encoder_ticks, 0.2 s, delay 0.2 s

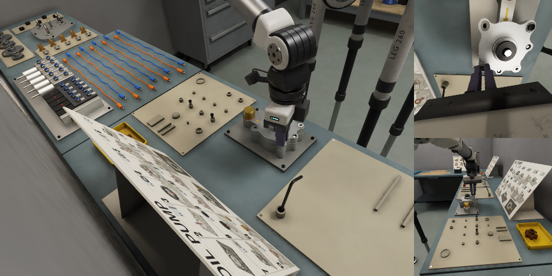R joints 30 111 -98 121 -76 73 150, 601 208 66, 0 1 -100, -89 -45 0, 8. Torso joints 570. Base. Camera 923 521 527, -28 -65 -71, -85 51 -13
2388,3306,934,3423,1188,2874,3757,8,570,0,0,2048

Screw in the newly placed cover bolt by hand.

2389,3306,933,3423,1186,2874,3755,23,570,0,0,2048
